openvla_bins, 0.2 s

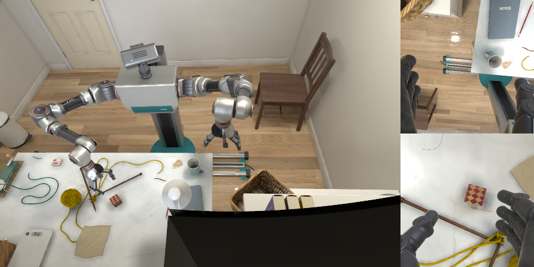R -519 282 1270, 35 74 58, -54 66 -52, 79, tips 0 -50 145, 23 48 146, 0 48 146, -23 48 146. L 97 46 1018, 6 59 81, -100 2 5, 126, tips 0 76 145, 23 -74 147, 0 -74 147, -23 -74 147. Base. Camera 1335, -6 -59 -81

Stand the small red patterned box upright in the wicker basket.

119 137 149 133 158 154 162 128 128 128 128 128 128 128 128 128 128 128 128 128 128 128 128 128 128 255 128 128 128 128 128 128 128 128 128 128 128 128 128 128 128
